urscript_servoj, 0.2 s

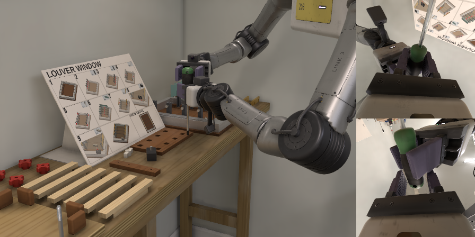R joints 6 55 -40 121 146 -21 -103, 382 -144 246, 37 93 0, -93 37 0, 48. L joints 25 18 -72 105 -26 -10 55, 384 -146 202, 42 -91 0, 91 42 0, 33. Torso joints 586. Base. Camera 527 1003 453, -10 -95 -28, -99 10 0
servoj([0.0964, 0.9614, -0.6939, 2.1195, 2.5505, -0.3655, -1.8017]) # right
rq_move(126) # right
servoj([0.4358, 0.3081, -1.2552, 1.8328, -0.4608, -0.1691, 0.9630]) # left
rq_move(166) # left
set_torso([0.586])
set_base([0.000, 0.000, 0.0000])

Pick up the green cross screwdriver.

rq_move(123) # right
rq_move(190) # left
set_base([0.000, 0.000, -0.0001])
